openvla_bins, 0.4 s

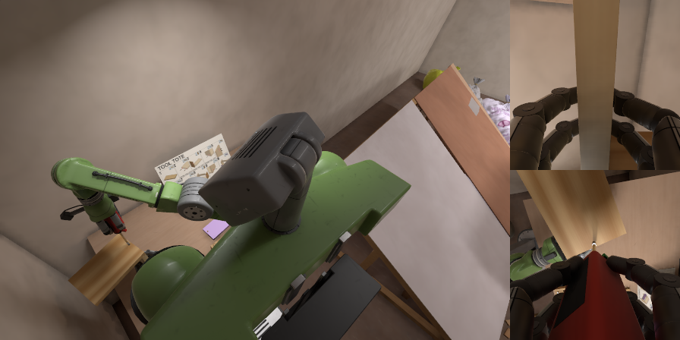R -459 176 782, -4 67 75, -59 -62 52, 21, tips 19 -18 145, 18 19 145, -18 16 145, -18 -16 145. L -455 361 970, -86 -40 32, -51 62 -60, 11, tips 19 13 145, 18 -13 146, -18 -13 146, -18 14 146. Base. Camera 1158, 3 -68 -74

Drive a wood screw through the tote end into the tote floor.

128 129 129 128 128 128 12 128 128 128 128 128 128 128 128 128 128 128 128 128 128 128 128 128 128 0 128 128 128 128 128 128 128 128 128 128 128 128 128 128 128
